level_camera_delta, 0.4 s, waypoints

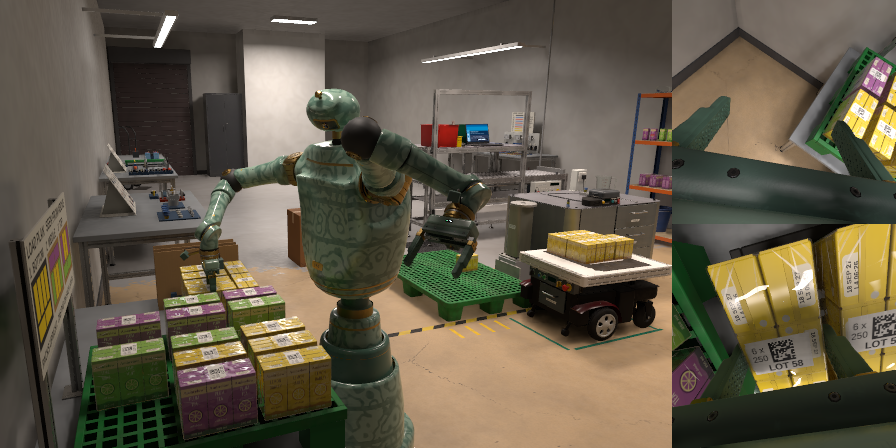R -440 615 1672, 0 100 -1, -37 1 93, 75. L 207 323 1032, -51 66 -55, -73 0 68, 110. Base. Camera 838, 0 22 98, 100 0 0

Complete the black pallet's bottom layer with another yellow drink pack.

R502509501500500501515 L501500500500500500500 B500500500
